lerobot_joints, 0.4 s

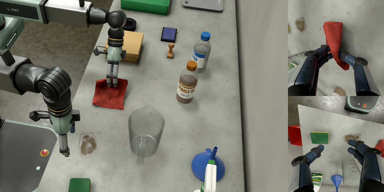R joints 19 107 152 1 -107 -123, 567 -348 183, 0 1 -100, -25 97 1, 61, tips 0 -40 146, 12 38 147, -12 39 147. L joints -4 91 141 29 -88 -83, 618 16 63, 3 -49 -87, -6 87 -49, 0, tips 0 8 143, 12 -9 145, -12 -8 145. Torso joints 653. Camera 824 -842 991, -6 66 -75, 99 16 6
{"right_j1.pos": 19.3, "right_j2.pos": 106.8, "right_j3.pos": 151.6, "right_j4.pos": 0.8, "right_j5.pos": -107.1, "right_j6.pos": -123.2, "right_grip.pos": 49, "right_thumb_x.pos": 0.0, "right_thumb_y.pos": -39.9, "right_thumb_z.pos": 145.7, "right_index_x.pos": 11.5, "right_index_y.pos": 38.3, "right_index_z.pos": 146.6, "right_middle_x.pos": -11.5, "right_middle_y.pos": 38.5, "right_middle_z.pos": 146.6, "left_j1.pos": -3.5, "left_j2.pos": 91.4, "left_j3.pos": 140.8, "left_j4.pos": 28.9, "left_j5.pos": -87.7, "left_j6.pos": -82.9, "left_grip.pos": 0, "left_thumb_x.pos": 0.0, "left_thumb_y.pos": 7.6, "left_thumb_z.pos": 143.1, "left_index_x.pos": 11.5, "left_index_y.pos": -8.7, "left_index_z.pos": 145.2, "left_middle_x.pos": -11.5, "left_middle_y.pos": -8.3, "left_middle_z.pos": 145.1, "t1.pos": 653.0}

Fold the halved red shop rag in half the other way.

{"right_j1.pos": 19.3, "right_j2.pos": 106.8, "right_j3.pos": 151.6, "right_j4.pos": 0.7, "right_j5.pos": -107.1, "right_j6.pos": -123.2, "right_grip.pos": 49, "right_thumb_x.pos": 0.0, "right_thumb_y.pos": -40.0, "right_thumb_z.pos": 145.9, "right_index_x.pos": 11.5, "right_index_y.pos": 38.7, "right_index_z.pos": 146.7, "right_middle_x.pos": -11.5, "right_middle_y.pos": 38.9, "right_middle_z.pos": 146.7, "left_j1.pos": 0.5, "left_j2.pos": 87.8, "left_j3.pos": 136.3, "left_j4.pos": 28.0, "left_j5.pos": -86.4, "left_j6.pos": -88.2, "left_grip.pos": 0, "left_thumb_x.pos": 0.0, "left_thumb_y.pos": 2.7, "left_thumb_z.pos": 140.7, "left_index_x.pos": 11.5, "left_index_y.pos": -3.7, "left_index_z.pos": 143.1, "left_middle_x.pos": -11.5, "left_middle_y.pos": -3.3, "left_middle_z.pos": 143.0, "t1.pos": 653.0}
